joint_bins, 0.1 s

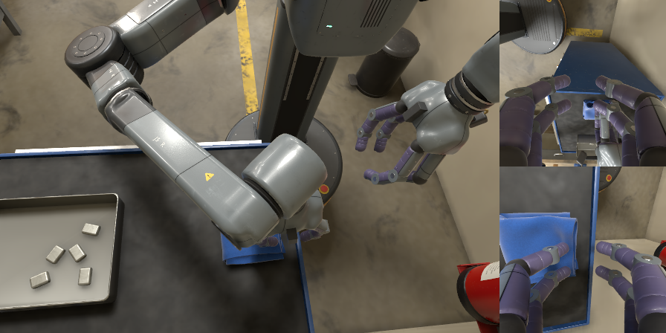R joints 62 58 -52 103 -92 100 128, 554 -194 54, -2 18 -98, -4 98 18, 42, tips 22 -31 176, 22 31 176, -22 31 176, -22 -31 176. L joints 131 38 -117 110 -53 68 62, 467 -31 159, 1 -26 -97, 100 3 0, 39, tips 22 29 176, 22 -29 176, -22 -28 176, -22 28 176. Torso joints 623. Camera 717 -325 666, -44 10 -89, 9 99 7

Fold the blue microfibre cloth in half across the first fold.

130 127 129 127 129 130 129 71 128 128 128 128 128 128 128 128 128 128 128 128 128 128 128 128 128 128 128 66 128 128 128 128 128 128 128 128 128 128 128 128 128
